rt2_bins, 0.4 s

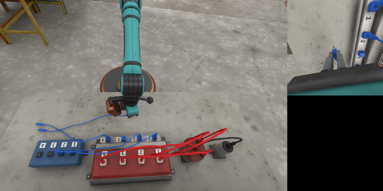R 590 -232 104, 0 -6 -100, 98 -18 1, 11. Base. Camera 892 -355 720, -50 32 -81, 44 89 8

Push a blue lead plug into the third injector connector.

0 146 114 149 52 135 188 255 128 128 128
